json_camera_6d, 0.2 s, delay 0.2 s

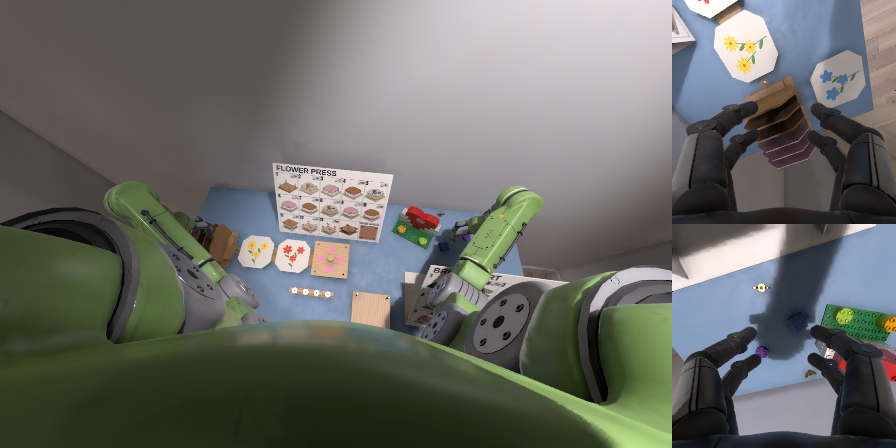R 469 57 806, -1 43 90, -93 -33 15, 59, tips 18 -38 147, 18 37 146, -18 37 146, -18 -37 146. L -443 57 716, 0 42 91, -54 76 -35, 58, tips 19 37 146, 18 -37 147, -18 -37 147, -18 37 146. Base. Camera 1666, 0 -42 -91
{"right": {"position": [0.469, 0.057, 0.806], "rotation": [-0.359, 0.840, -0.406, -0.933, -0.328, 0.147], "gripper": 0.059, "thumb": [0.018, -0.038, 0.147], "index": [0.018, 0.037, 0.146], "middle": [-0.018, 0.037, 0.146], "ring": [-0.018, -0.037, 0.146]}, "left": {"position": [-0.443, 0.057, 0.716], "rotation": [0.842, 0.489, -0.229, -0.540, 0.763, -0.355], "gripper": 0.058, "thumb": [0.019, 0.037, 0.146], "index": [0.018, -0.037, 0.147], "middle": [-0.018, -0.037, 0.147], "ring": [-0.018, 0.037, 0.146]}, "base": [0.000, 0.000, 0.000]}

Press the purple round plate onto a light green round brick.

{"right": {"position": [0.480, 0.052, 0.814], "rotation": [-0.355, 0.842, -0.406, -0.935, -0.323, 0.147], "gripper": 0.055, "thumb": [0.018, -0.035, 0.147], "index": [0.018, 0.034, 0.146], "middle": [-0.018, 0.034, 0.146], "ring": [-0.018, -0.034, 0.146]}, "left": {"position": [-0.445, 0.057, 0.717], "rotation": [0.842, 0.489, -0.230, -0.540, 0.763, -0.354], "gripper": 0.057, "thumb": [0.019, 0.037, 0.146], "index": [0.018, -0.037, 0.147], "middle": [-0.018, -0.037, 0.147], "ring": [-0.018, 0.037, 0.146]}, "base": [0.000, 0.000, 0.000]}
